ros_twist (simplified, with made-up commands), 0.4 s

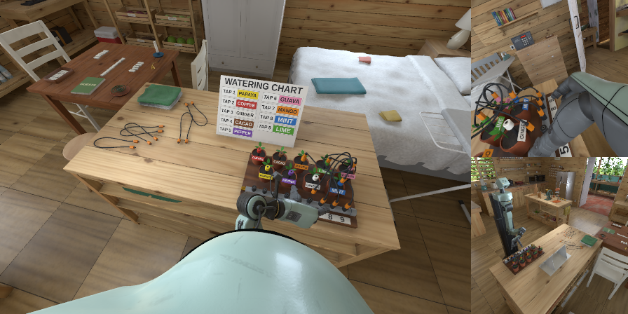R 451 -170 941, 73 -36 -58, -45 -89 -1, 80, tips 20 -12 148, 20 120 150, 8 53 90, -14 48 80. Base. Camera 102 18 1575, 59 15 -79, 25 -97 0

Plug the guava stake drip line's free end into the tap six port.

twist: {linear: {x: 0.009, y: -0.009, z: 0.010}, angular: {x: -0.01, y: 0.07, z: 0.06}}
gripper: {position: 0.064}
thumb: {thumb_x: -0.001, thumb_y: 0.032, thumb_z: 0.003}
index: {index_x: -0.001, index_y: -0.035, index_z: 0.005}
middle: {middle_x: 0.000, middle_y: 0.000, middle_z: 0.000}
ring: {ring_x: 0.000, ring_y: 0.000, ring_z: 0.000}
cmd_vel: {linear: {x: 0.000, y: 0.000}, angular: {z: 0.000}}
